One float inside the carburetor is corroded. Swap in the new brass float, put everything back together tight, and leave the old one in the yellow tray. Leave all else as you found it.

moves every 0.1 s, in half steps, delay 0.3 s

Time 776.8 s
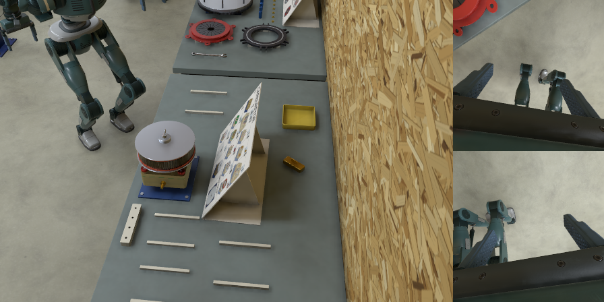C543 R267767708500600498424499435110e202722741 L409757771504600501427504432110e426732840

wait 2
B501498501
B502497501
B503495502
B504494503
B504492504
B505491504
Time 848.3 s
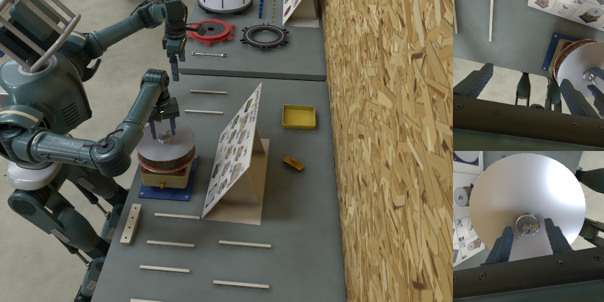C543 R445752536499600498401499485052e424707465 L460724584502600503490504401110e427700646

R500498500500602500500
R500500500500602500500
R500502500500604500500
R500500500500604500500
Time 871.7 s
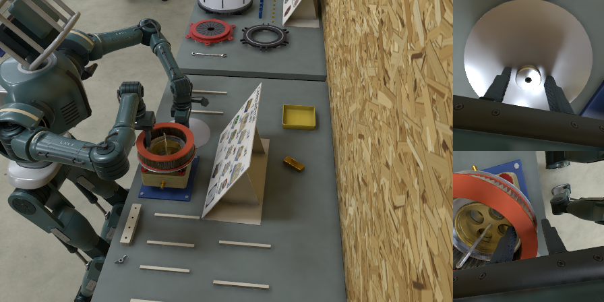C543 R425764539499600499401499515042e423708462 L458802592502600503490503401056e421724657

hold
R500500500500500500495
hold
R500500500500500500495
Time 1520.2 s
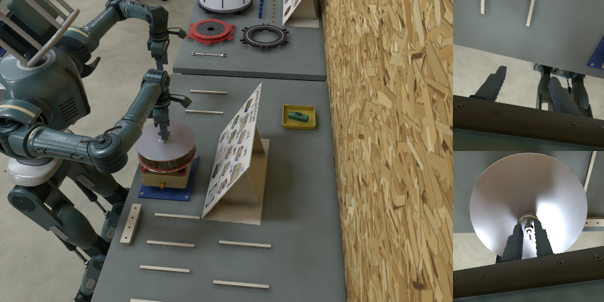C543 R445753536501600498507498400014e422704465 L439748622502600504491504401071e390710680

R500500502502512500500
R500500502502524500500
R500500502500546500500
R500500502500568500500
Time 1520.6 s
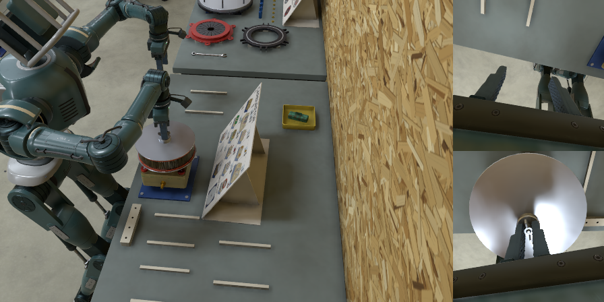C543 R445753536501600498505498400013e422704466 L439748622502600504491504401071e390710680

R500500502500588500500
R500500502500598500500
R500500502502602500500
R500500502500604500500e496486498
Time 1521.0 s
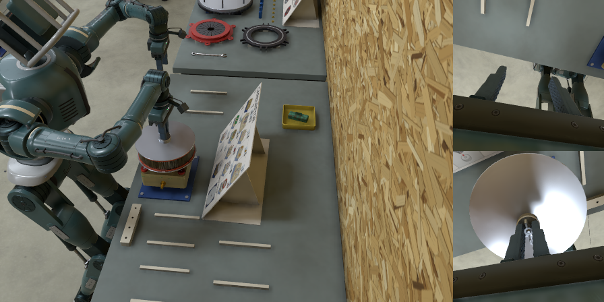C543 R445753536501600498465498406013e422704465 L439748622502600504491504401071e390710680

R500500502500604500500
R500500502500604500500
R500500502500604500500
R500500502500604500500
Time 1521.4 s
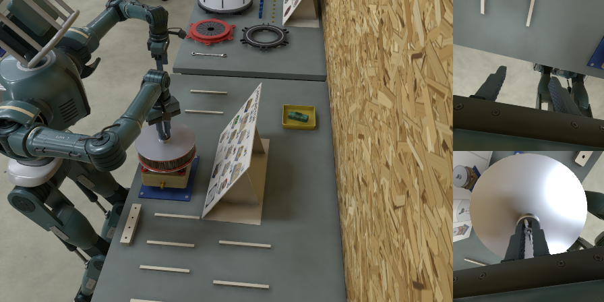C543 R446753536499600498409498458013e421702465 L439748622502600504491504401071e390710680

R500500502500604500500
R500500502500604500500
R502500502500602500500e498482502
R502500502500604500500
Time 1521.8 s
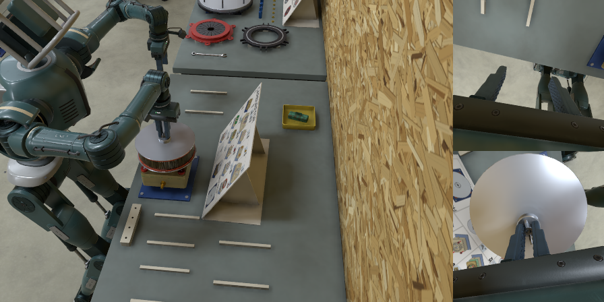C543 R446753536498600499406498534013e421700465 L439748622502600504491504401071e390711680

R502498502500604498500
R502498502500604498500
R502498502500604500500
R502498502500604500500
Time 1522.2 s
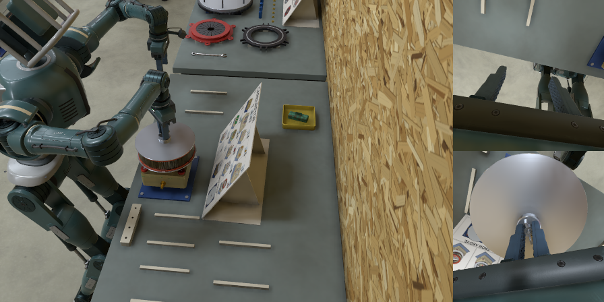C543 R447753536498600501458498591013e420697465 L439748622502600504491504401071e390710680

R502498502500604500500
R502498502500604500500e495478505
R502498500500604500500
R502498500500600500500
